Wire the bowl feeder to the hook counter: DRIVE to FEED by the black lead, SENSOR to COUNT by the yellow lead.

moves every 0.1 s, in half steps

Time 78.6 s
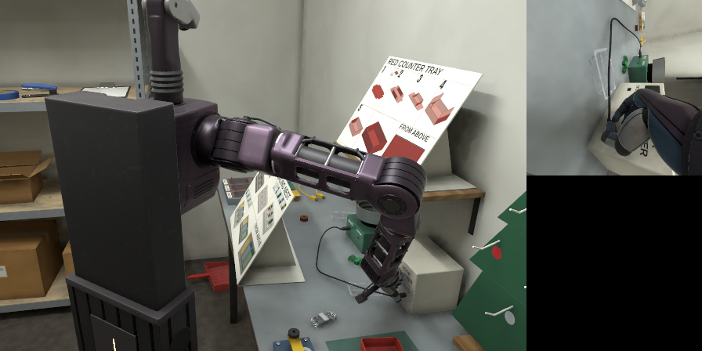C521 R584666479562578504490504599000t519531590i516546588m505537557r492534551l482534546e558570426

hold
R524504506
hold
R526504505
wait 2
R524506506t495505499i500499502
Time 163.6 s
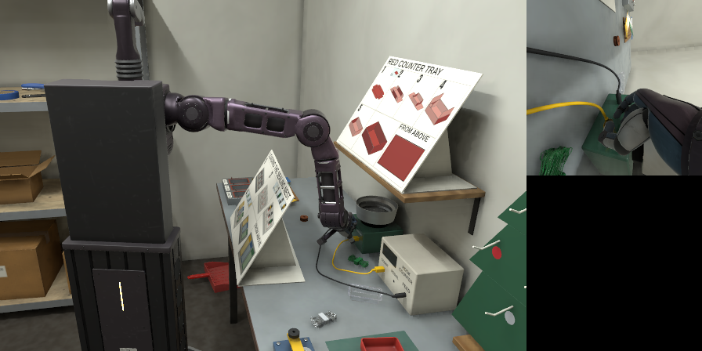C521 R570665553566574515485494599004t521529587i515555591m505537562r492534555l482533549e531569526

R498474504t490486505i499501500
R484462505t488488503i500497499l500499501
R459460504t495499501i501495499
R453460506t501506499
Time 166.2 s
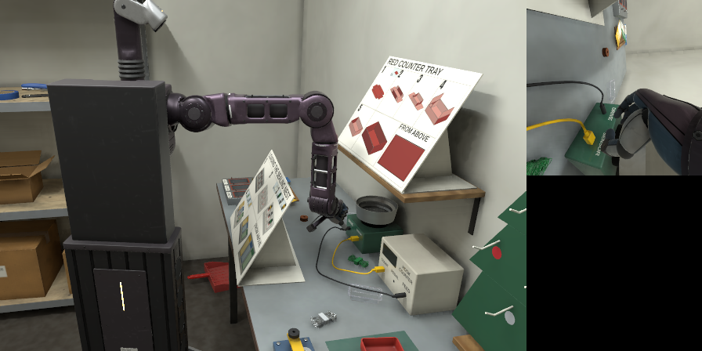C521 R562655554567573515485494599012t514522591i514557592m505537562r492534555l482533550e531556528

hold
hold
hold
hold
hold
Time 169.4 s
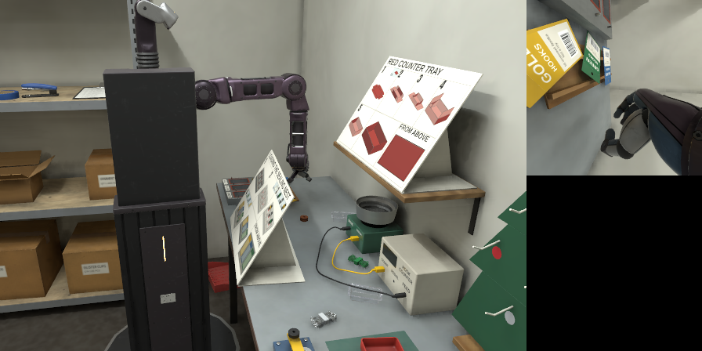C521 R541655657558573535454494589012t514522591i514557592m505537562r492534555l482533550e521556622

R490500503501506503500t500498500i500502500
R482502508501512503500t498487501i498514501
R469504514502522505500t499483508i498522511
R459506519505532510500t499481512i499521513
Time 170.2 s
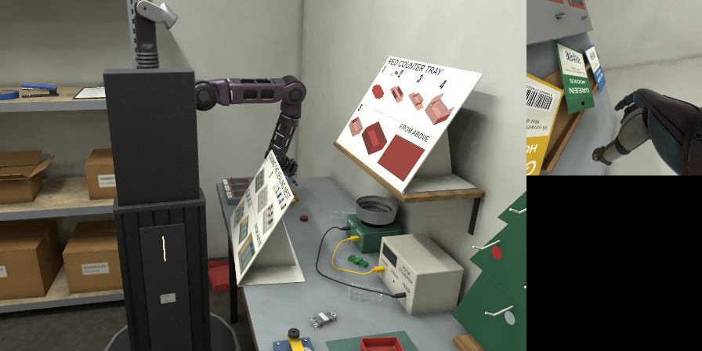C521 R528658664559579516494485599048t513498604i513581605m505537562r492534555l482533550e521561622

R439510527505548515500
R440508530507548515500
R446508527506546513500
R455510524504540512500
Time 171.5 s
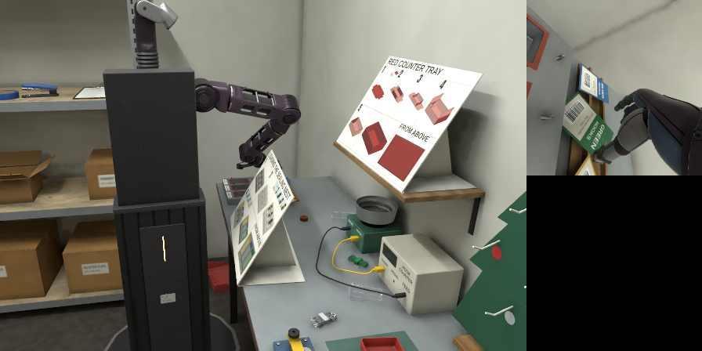C521 R511662672548587494544482588047t513498604i513579605m505537562r492534555l482533550e518577625

R497526501t500500499i500499498m500501500
R496532501495502502500t498500498m500500501
R496532501m500500501
R496524501
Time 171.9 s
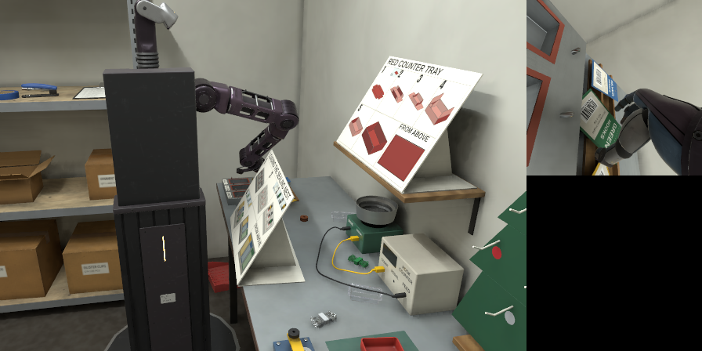C521 R510668672547588491545485588045t511500603i513579603m505537563r492534555l482533550e517582625

R497516501t500499500
R498510499t502499500
hold
Rt500500499
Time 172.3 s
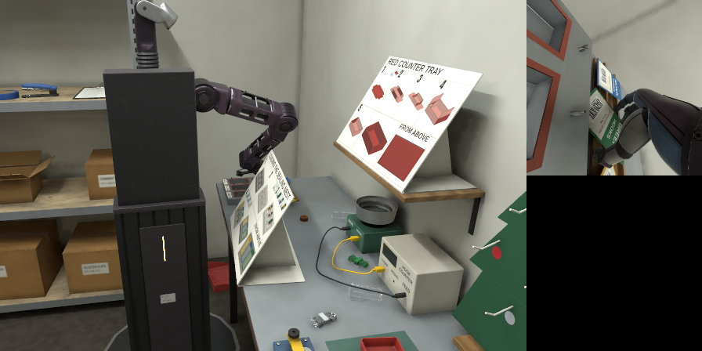C521 R510670672547588491545485588046t512499603i513579603m505537563r492534555l482533550e516584625

Rt500500499
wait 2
R498500499t500503498i499497498
R500502500t501509500i500492500m500500499l500500499
R500506500t500501498i500498497l501500500
R502508501t500506500i500495500
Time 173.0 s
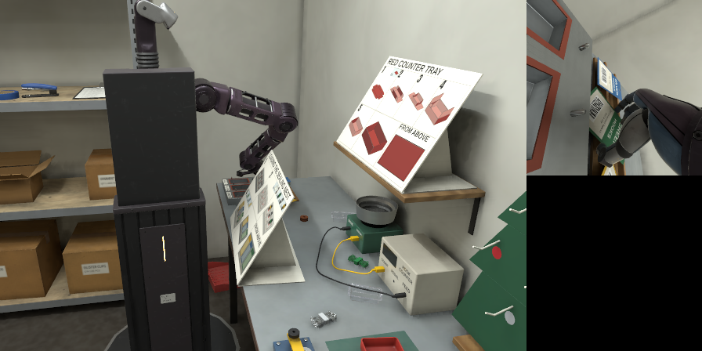C521 R510671672547588491545485588038t513505601i513574602m505537562r492534555l482533550e516585625

R501506498497500501500t501514499i501487499m500500497r500500498l500501498
R501504498t498498499i500502499m500500501r500500501l500500501
Rt499494498i500506498m500500501r500500501l500500501
Rt498489498r500500501
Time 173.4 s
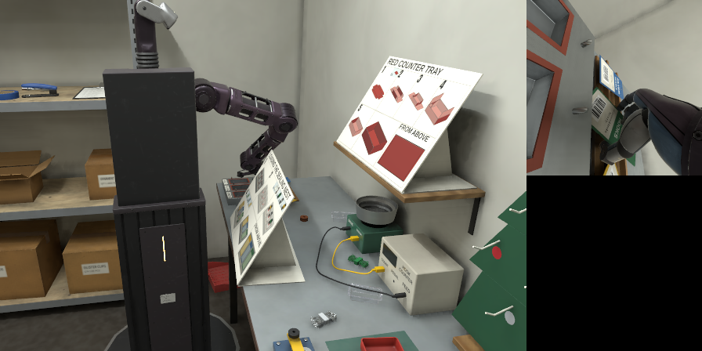C521 R511672672546588490545487588036t511506599i513573601m505537562r492534556l482533550e516585625

Rt500492498
hold
Rt501500500
Rt502502501
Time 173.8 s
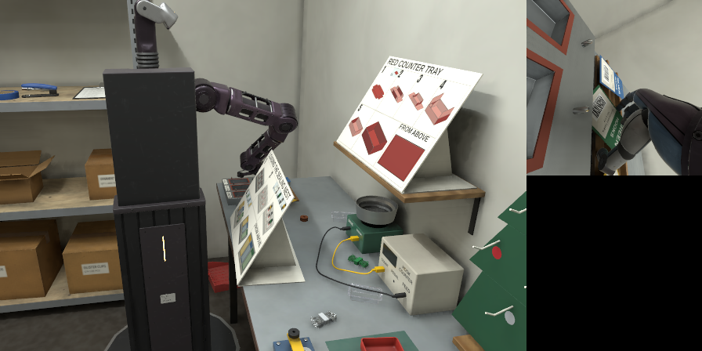C521 R511672671546588490545487588045t511499598i513576600m505537562r492534556l482533550e516585625

Rt502506498i500496494
Rt502507494i500495494
R497498501i500496494
Rt500503498i500499500
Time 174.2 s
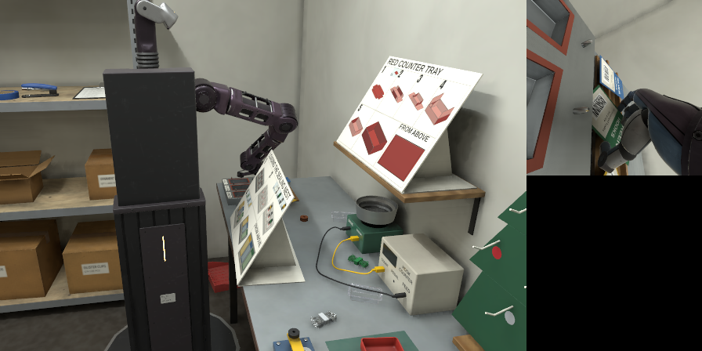C521 R511672672546588490545487588037t513506593i513573593m505537562r492534556l482533550e516585625

Rt500502503i500495501m500500499r500500499l500500499
Rt500503504i501493501m500500497r500500497l500500498
Rl501500498
Rt500505500i500495499m500500497l501500498
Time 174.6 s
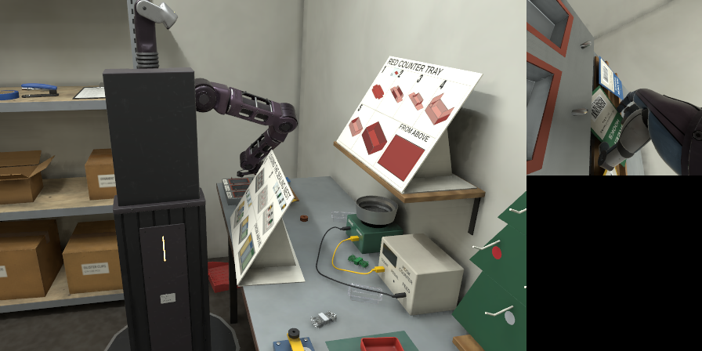C521 R511671672547588490545486588035t512506597i513571595m505537560r492534553l482533548e516585625

Ri500495498m500500497r500500498l501500498
Rr500500498l500500498
Rm500500497r500500498l500500498
hold
Rm500500498r500501498l500501498
hold
R500496500501500504500
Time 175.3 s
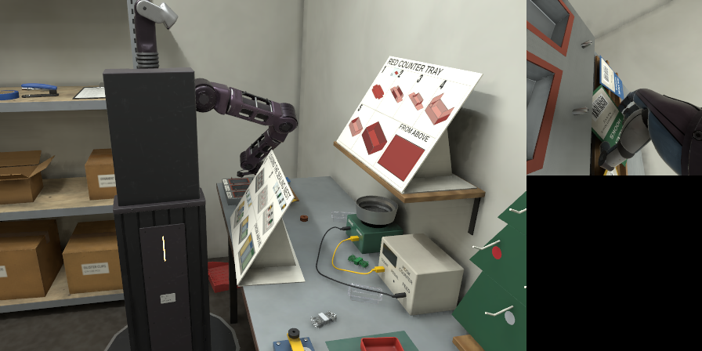C521 R511672672546588489545487588034t512506596i513570594m505537555r492534550l482534545e516585625

R502494501497500509500
R508494503491496518500m500501499r500501499l500501499
R509492503489492524500
R513490505489486526500t501504499
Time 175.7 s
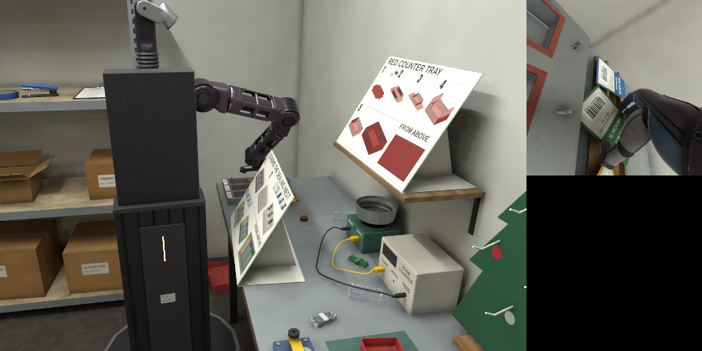C521 R512671672538591486545495589032t512508596i513568593m505537554r492535549l482534544e518579625

R511492506487480523500
R512494507489472519500
R510496508490468516500t500501499i500497498
R508496507492466510500t500498496i501494498m500499508r500498507l500498506
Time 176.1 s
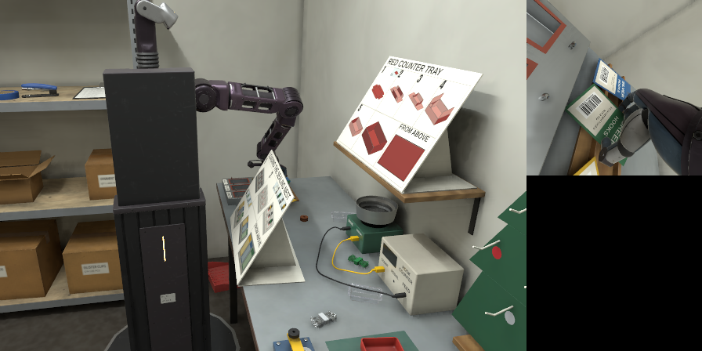C521 R514670673526595483526510596028t513511595i513566593m505538554r492535548l482535544e519570624

R506498506494464506500t500499496i501494499
R505500504495462502500t500500497i501495500m500499507
R503500503497462501500t500503499i500495500
R503502503500462500500t500505499i500495500
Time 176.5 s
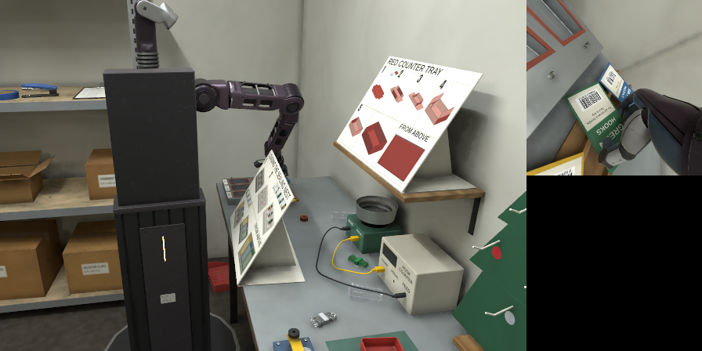C521 R515670674527595487500514599023t513511591i514558592m505536562r492533555l482533549e520567624

R502502501498466499500t501505500i501495500
R502502501498474499500t501504500i501495500
R501502503500482500500t501504500i501495500
Rt500505500i500495500
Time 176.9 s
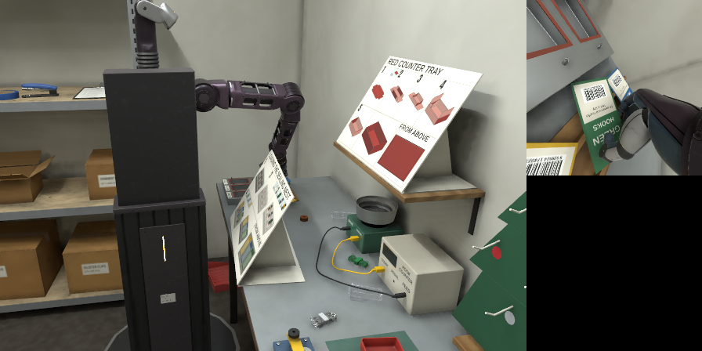C521 R516670674529595492480514597015t514517591i515553592m505536562r492533555l482533550e520567624

R498500499t500505500i500495500
Rt500505500i500495500
Rt501505500i501495500
Rt501505499i501494499
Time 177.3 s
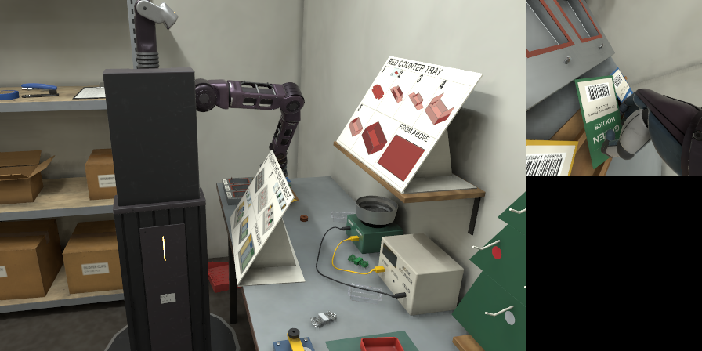C521 R516670674529595492480514597009t514521591i515549593m505536562r492533555l482533550e520567624

Rt501506500i501494499
hold
Rt501505500i500498498
Rt501500499i499508497
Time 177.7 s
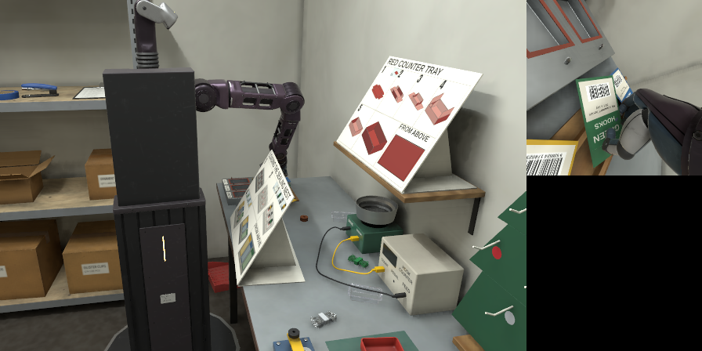C521 R516670674529595492480514597006t514524591i515548594m505536562r492533555l482533550e520566624

Rt500488499i498522495
Rt498482501i497528496
R499500502500500500500t499484501i498520499
Rt499492501i499506502
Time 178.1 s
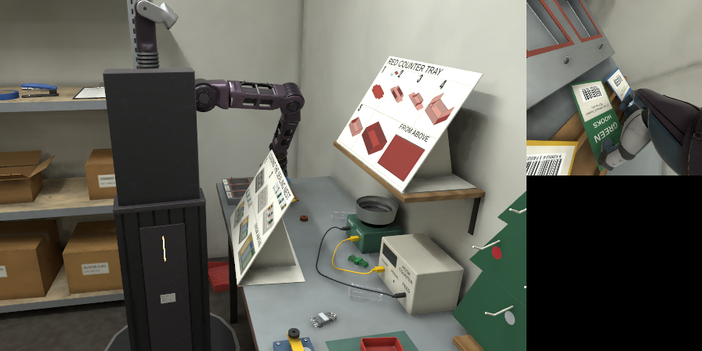C521 R516671674529595492479514597035t513508592i512575590m505536562r492533555l482533550e520567624

R497498501t500499500i500497502
hold
R498500499
R500502500
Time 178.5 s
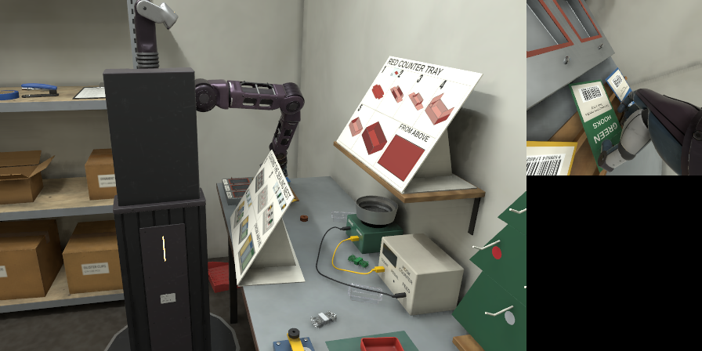C521 R516671674529595492480514597033t513508592i512571592m505536562r492533555l482533550e520567624

hold
R499500502
hold
R500496500
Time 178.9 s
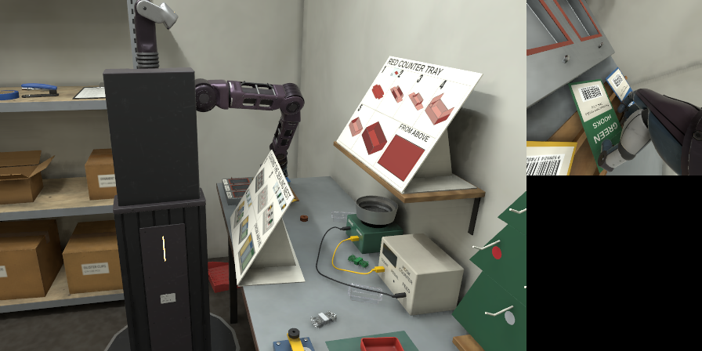C521 R516671675529595492480514597033t513508592i512571592m505536562r492533555l482533550e520567624

R498486499
R496474501
R496468501503506503500
R497470497506516506500
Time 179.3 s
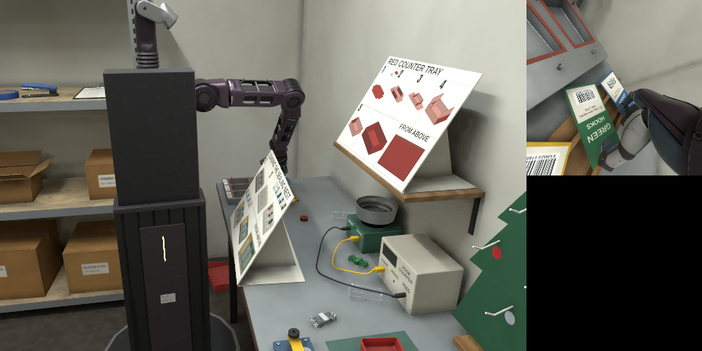C521 R516666675527596492482513598033t513508592i512571592m505536562r492533555l482533550e520563624

R499474491509528510500
R500480489512538513500
R500482487514542516500
R498484487514540516500
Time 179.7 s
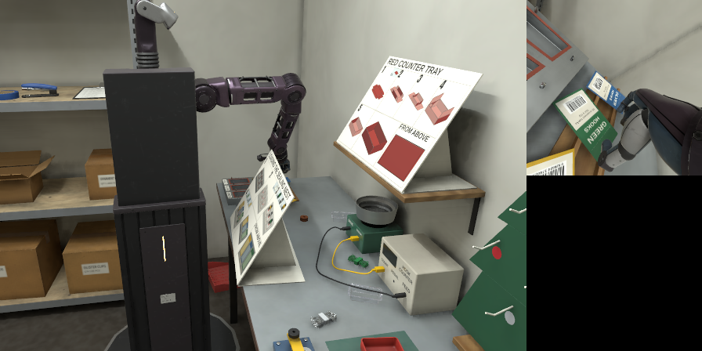C521 R516662673516599495508504600033t513508592i512571592m505536562r492533555l482533550e521558623

R498488489510532512500
R496492492507524509500
R498496495504514506500
hold
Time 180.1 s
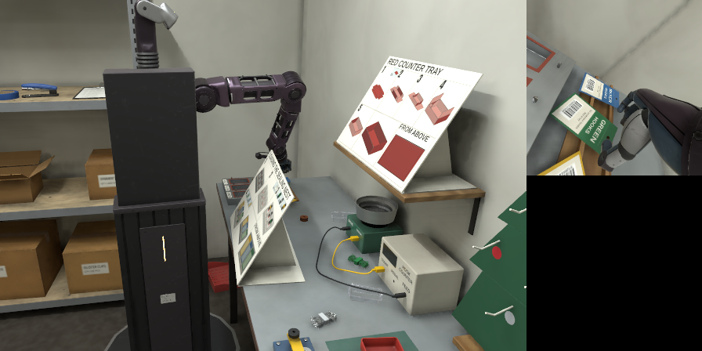C521 R516660671510599498522500598033t513508592i512571592m505536562r492533555l482533550e521557622

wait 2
Rt500500501i500500502
Rt501497506i501505508m499501510
Rt501491511i503512512m499511529
Rt500485510i504515509m499537540
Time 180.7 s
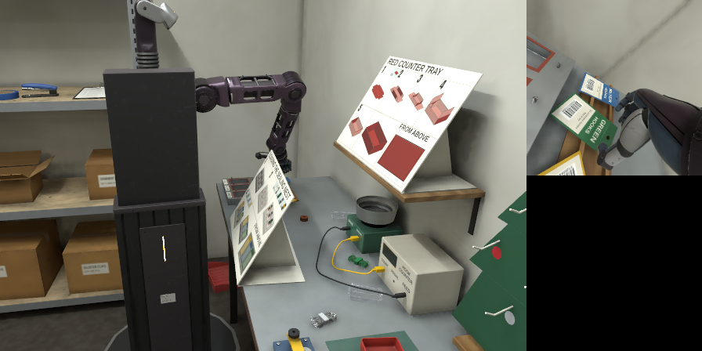C521 R516660671510599498522500598046t514502600i514581603m504540583r492533555l482533550e521557622

Rt502486506i506511504m501549531
Rt500491501i505505501m501541514
Rt499496500i503502500m501523502
hold
